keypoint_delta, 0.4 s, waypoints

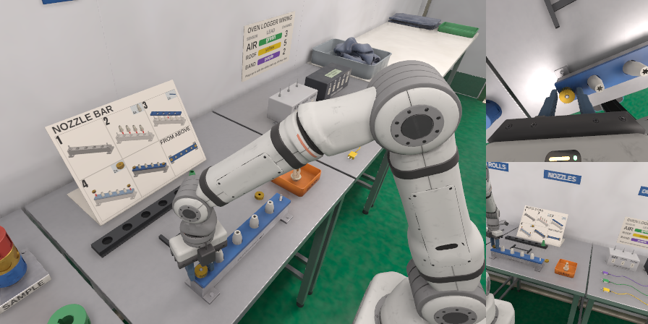R -67 639 421, 0 100 0, 84 -1 54, 37. Base. Camera 716, 3 61 79, 100 -4 0

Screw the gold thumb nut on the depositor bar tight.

R501499499531500498466500506 B500500500
